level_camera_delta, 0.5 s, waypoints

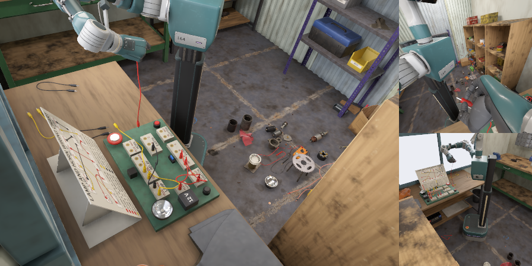R -139 613 928, -1 70 72, 100 0 1, 1, tips 18 35 106, 19 56 108, 7 45 63, -10 43 56, -22 42 51. Base. Camera 1791, 10 74 67, 99 -14 0

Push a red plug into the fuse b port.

R500500500500500500499t500505498i501496498m500500500r500499500l500499500 B500500500
